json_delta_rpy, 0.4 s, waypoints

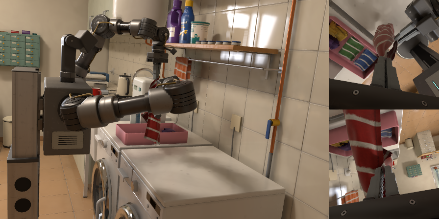R 447 42 1092, -1 87 -50, -100 0 0, 6. L 477 88 1240, 0 0 -100, -86 -50 0, 2. Base. Camera -46 -1429 1375, 35 92 -18, 94 -34 8

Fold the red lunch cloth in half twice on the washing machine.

{"right": {"position": {"x": 0.1, "y": -0.2, "z": 0.5}, "grip": 0.01}, "left": {"position": {"x": -0.1, "y": 0.3, "z": -0.6}, "rotation": {"roll": -0.2, "pitch": 0.1, "yaw": 0.1}, "grip": 0.00}}
